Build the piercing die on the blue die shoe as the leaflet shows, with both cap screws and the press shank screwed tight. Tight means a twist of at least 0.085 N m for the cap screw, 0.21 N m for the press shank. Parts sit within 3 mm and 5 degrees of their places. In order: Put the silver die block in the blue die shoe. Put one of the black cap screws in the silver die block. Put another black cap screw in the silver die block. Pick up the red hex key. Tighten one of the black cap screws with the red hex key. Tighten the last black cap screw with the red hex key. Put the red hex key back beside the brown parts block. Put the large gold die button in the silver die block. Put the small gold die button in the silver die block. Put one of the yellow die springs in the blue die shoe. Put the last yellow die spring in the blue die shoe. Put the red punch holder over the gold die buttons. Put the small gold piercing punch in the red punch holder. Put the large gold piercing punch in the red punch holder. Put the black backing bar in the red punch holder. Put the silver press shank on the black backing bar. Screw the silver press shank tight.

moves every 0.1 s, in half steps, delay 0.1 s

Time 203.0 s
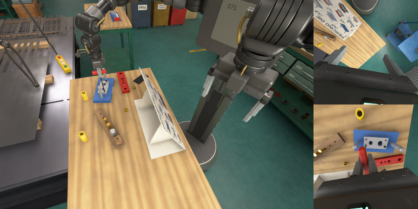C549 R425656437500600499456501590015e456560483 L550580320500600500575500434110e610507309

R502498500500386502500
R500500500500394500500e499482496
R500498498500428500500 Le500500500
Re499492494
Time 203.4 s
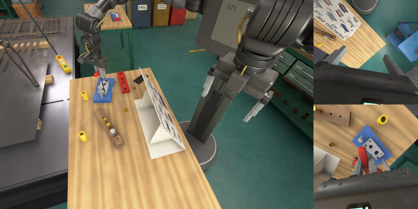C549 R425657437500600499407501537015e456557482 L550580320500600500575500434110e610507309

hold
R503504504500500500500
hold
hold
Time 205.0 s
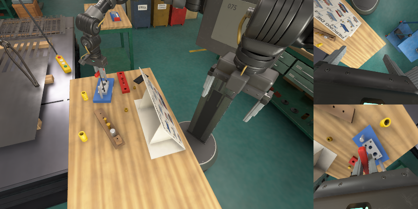C549 R425657437500600500405500531015e456556480 L550580320500600500575500434110e610507309

R500500500
R500502500
R500504500
hold
R500502500
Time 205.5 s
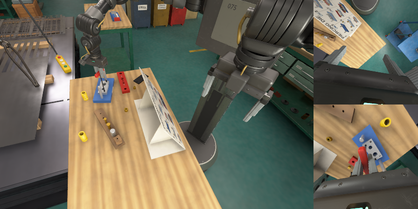C549 R425657437500600500405500531015e456557480 L550580320500600500575500434110e610507309

R500502500
hold
R500502500
R500504500
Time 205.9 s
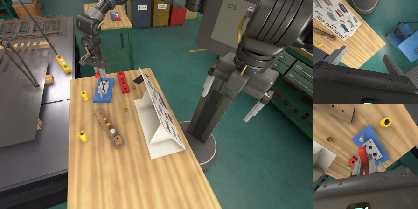C549 R425658437500600500405500531015e456557480 L550580320500600500575500434110e610507309

hold
R500504500
hold
R500502500
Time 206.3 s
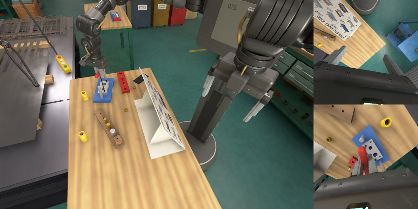C549 R425659437501600500405501531015e456557480 L550580320500600500575500434110e610507309

hold
R500502500
hold
hold
hold
hold
R500500500
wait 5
R500498500
R500494500
hold
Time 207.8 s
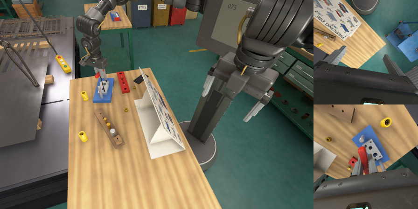C549 R425659437500600500405500531015e456557480 L550580320500600500575500434110e610507309

R500492502
R502494502500500502500
R502496500
hold
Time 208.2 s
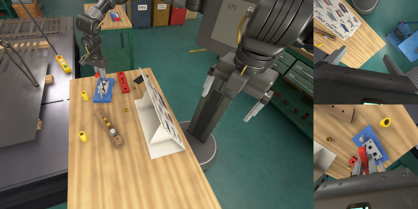C549 R425657437500600500405500531015e456557480 L550580320500600500575500434110e610507309

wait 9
R502498500
hold
hold
hold
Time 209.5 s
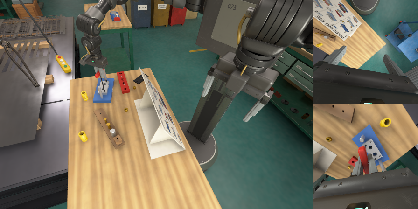C549 R425657437500600500405500531015e456557480 L550580320500600500575500434110e610507309

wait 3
R500500500
R500502500
R502504500
R502506500
hold
R500504500
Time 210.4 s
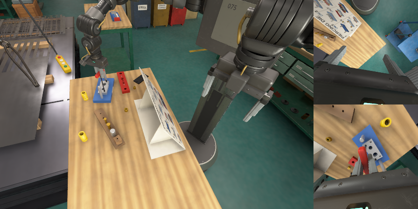C549 R425658437499600500405499531015e456557480 L550580320500600500575500434110e610507309

R500504500
R500506500
hold
hold
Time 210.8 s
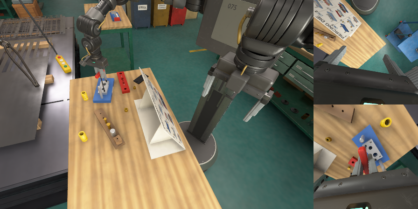C549 R425659437500600500405500531015e456557480 L550580320500600500575500434110e610507309

hold
hold
R498500500
hold
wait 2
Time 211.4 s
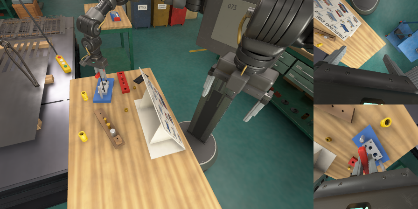C549 R425659437500600500405500531015e456558480 L550580320500600500575500434110e610507309

hold
R500500500500500500500
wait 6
R500502500
hold
R500504500500504500500
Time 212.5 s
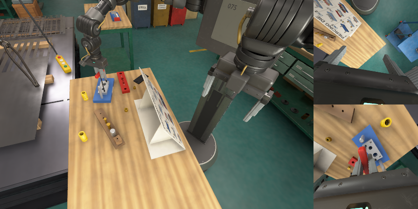C549 R425659437500600500405500531015e456558480 L550580320500600500575500434110e610507309

R500504500500510500500
R500504500500516500500
R500504500500518500500
R500504500500518500500
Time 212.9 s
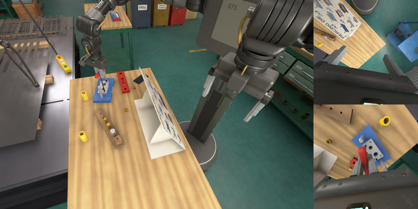C549 R425659437500600500407500538015e456558480 L550580320500600500575500434110e610507309

R500504500500518500500
R500502500500518500500
R500502500500520500500
R500504500500520500500
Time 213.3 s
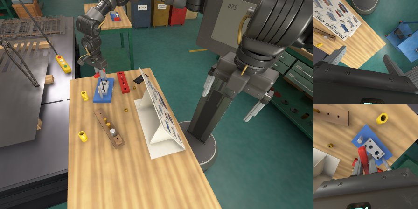C549 R425659437500600500412500548015e456558480 L550580320500600500575500434110e610507309

R500504500500518500500
R500504502498518500500
R500502502498518500500
R500502500500520500500
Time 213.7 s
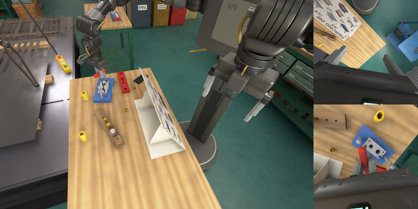C549 R425659437500600500419500559015e456559480 L550580320500600500575500434110e610507309

R498504500500518498500
R500504500500518500500
R500504500500518500500
R500504500500520500500
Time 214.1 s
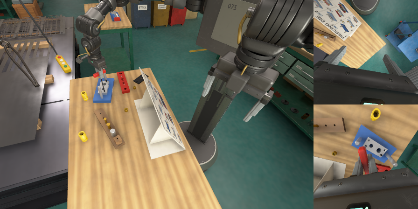C549 R425659437500600500427500568015e456559480 L550580320500600500575500434110e610507309

R498502500500520498500
R500502500500518500500
R500504500500518500500
R500504500500518500500
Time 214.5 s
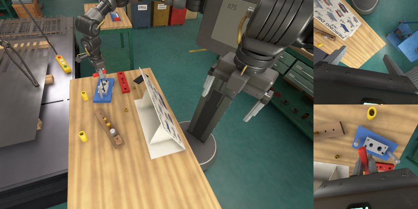C549 R425659437500600500436500577015e456560480 L550580320500600500575500434110e610507309

R500504500500518500500
R500502500500518500500
R500502502498518500500
R500504502498520500500
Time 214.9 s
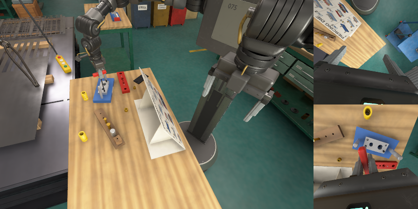C549 R425659437500600500445500584015e456560480 L550580320500600500575500434110e610507309

R500504500500520500500
R500504500500518500500
R500502500500518500500
R500502500500518500500
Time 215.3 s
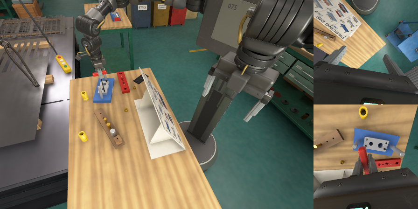C549 R425659437500600500456500590015e456561481 L550580320500600500575500434110e610507309

R498504500500518498500
R500504500500518500500
R500504500500520500500
R500502500500520500500
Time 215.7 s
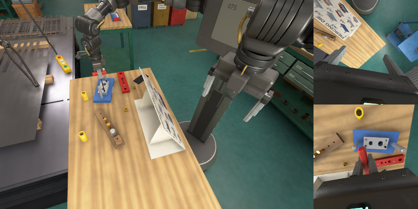C549 R425659437500600500467500594015e456561481 L550580320500600500575500434110e610507309

R498502500500518498500
R500504500500518500500
R500504500500518500500
R500504502498518500500
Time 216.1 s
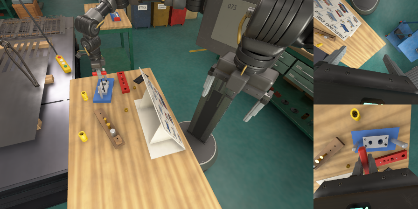C549 R425659437500600500479500598015e456562481 L550580320500600500575500434110e610507309

R500502502498518500500
R500502500500520500500
R500504498502520500500
R500504500500518500500
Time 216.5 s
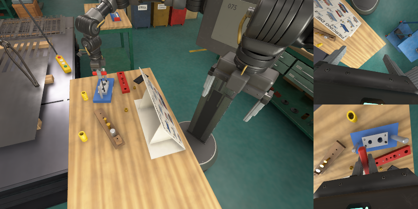C549 R425659437500600500492500600015e456562482 L550580321500600500575500434110e610507309

R500504500500518500500
R500504500500518500500
R500502500500518500500
R500504500500518500500
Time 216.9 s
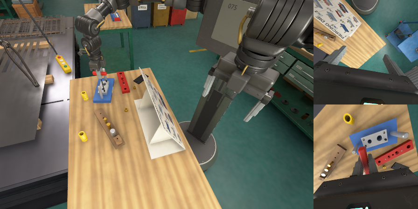C549 R425659437500600500504500600015e456563481 L550580320500600500575500434110e610507309

R498504502498518498500
R500504500500520500500
R500502500500520500500
R500502500500518500500
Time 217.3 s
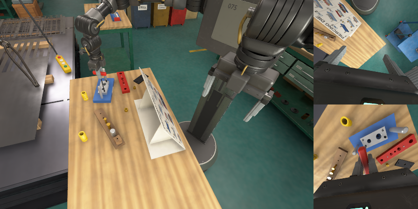C549 R425659437500600500516500599015e456563482 L550580320500600500575500434110e610507309

R498504500500518498500
R500504500500518500500
R500504500500518500500
R500504500500518500500
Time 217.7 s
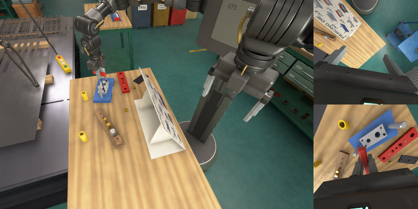C549 R425659437500600500528500596015e456564482 L550580320500600500575500434110e610507309

R500502500500518500500
R500504500500518500500
R500504500500518500500
R500504500500518500500
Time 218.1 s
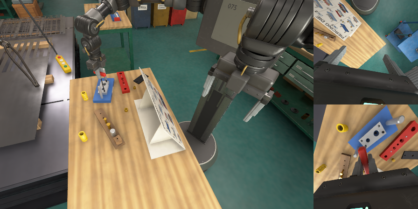C549 R425659437500600500539500592015e456564482 L550580320500600500575500434110e610507309

R500502500500518500500
R500502500500518500500
R500504500500518500500
R500504500500518500500
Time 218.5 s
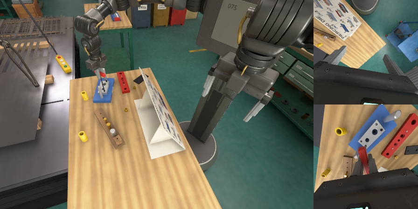C549 R425659437500600500550500587015e456565482 L550580320500600500575500434110e610507309

R500504500500518500500
R500502500500518500500
R500502500500518500500
R500504500500518500500
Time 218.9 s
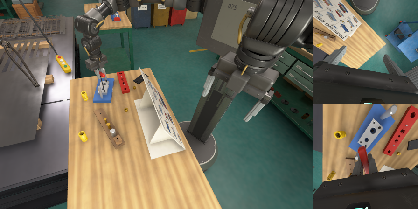C549 R425659437500600500560500580015e456565482 L550580320500600500575500434110e610507309

R500504500500518500500
R500504500500518500500
R500502500500518500500
R498502500500520498500
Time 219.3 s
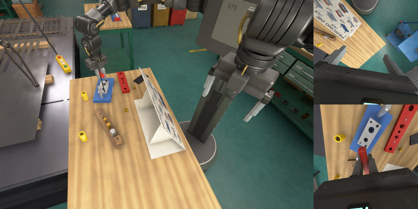C549 R425659437500600500569500572015e457566482 L550580320500600500575500434110e610507309

R498504500500520498500
R500504500500518500500
R502504500500518502500
R500502500500518500500
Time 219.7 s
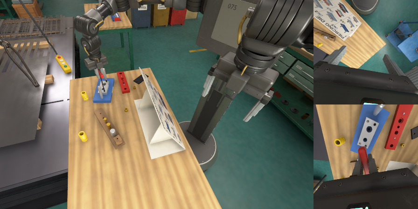C549 R425659437500600500578500563015e457566482 L550580320500600500575500434110e610507309

R502502502498518500500
R502504500500518500500
R500504500500518500500
R498504500500518498500
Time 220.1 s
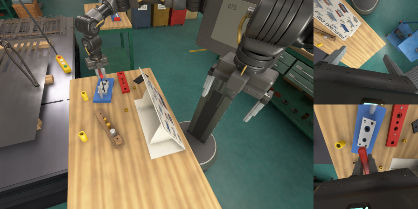C549 R425659437500600500585500553015e457567483 L550580320500600500575500434110e610507309

R498502500500518498500
R502502500500518500500
R500504500500518500500
R500504500500518500500
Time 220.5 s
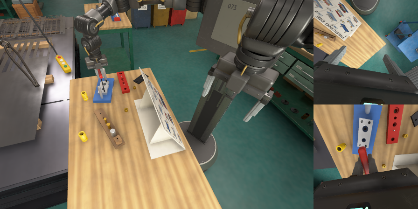C549 R425659437500600500591500542015e457567483 L550580320500600500575500434110e610507309

R498502500500518498500
R500502500500518500500
R502504500500518500500
R500504500500518500500
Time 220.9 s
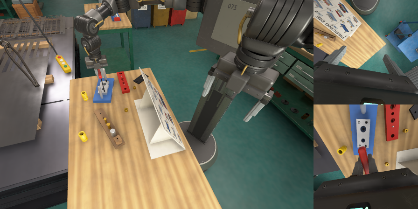C549 R425659437500600500595500531015e457568483 L550580320500600500575500434110e610507309

R502504502498518500500
R502502502498518500500
R502502500500518500500
R500504500500520498500
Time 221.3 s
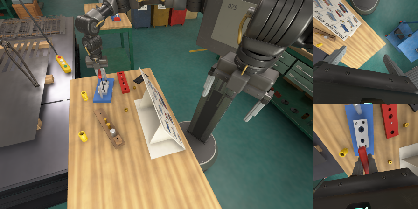C549 R425659437499600499598501519015e457568484 L550580320500600500575500434110e610507309

R500504500500520498500
R498502500500518498500
R498502500500518498500
R498504500500518498500
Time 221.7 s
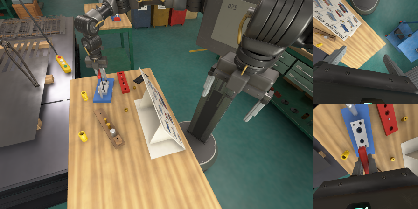C549 R425659437500600499600500507015e457568484 L550580320500600500575500434110e610507309

R500504500500518500500
R500504500500518500500
R500502500500518500500
R500502500500518500500
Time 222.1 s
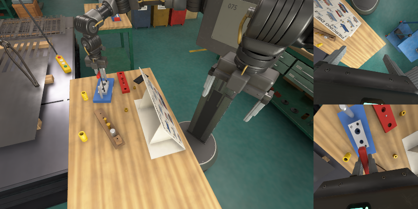C549 R425659437500600499600500494015e457569483 L550580320500600500575500434110e610507309

R500504500500518500500
R500504500500518500500
R500502500500518500500
R500502500500518500500
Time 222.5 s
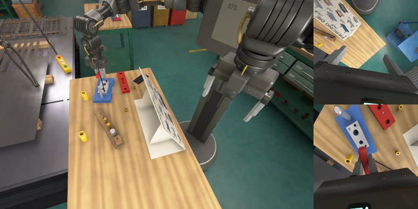C549 R425659437500600499598500482015e457569483 L550580320500600500575500434110e610507309

R500502500500518500500
R500504500500518500500
R500504500500518500500
R500502500500518500500
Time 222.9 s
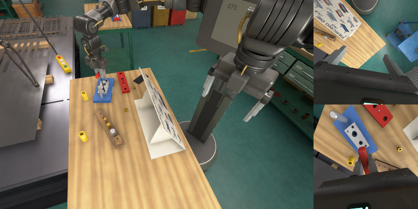C549 R425659437500600500596500471015e457570483 L550580320500600500575500434110e610507309

R500502500500518500500
R500504500500518500500
R500504500500518500500
R500504500500514500500
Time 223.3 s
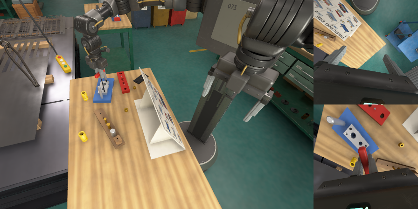C549 R425659437500600500591500459015e457570484 L550580320500600500575500434110e610507309

R500504500500508500500
hold
hold
R498500500
R500498500
